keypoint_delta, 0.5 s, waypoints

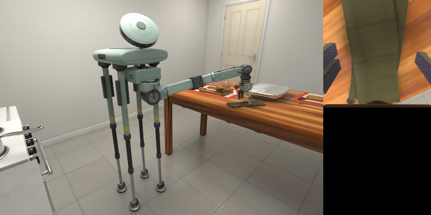R 632 442 1276, 14 99 3, 13 2 -99, 113. Camera 1339, -1 35 94, 100 3 0

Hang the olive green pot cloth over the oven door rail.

R511538502501499501501500501
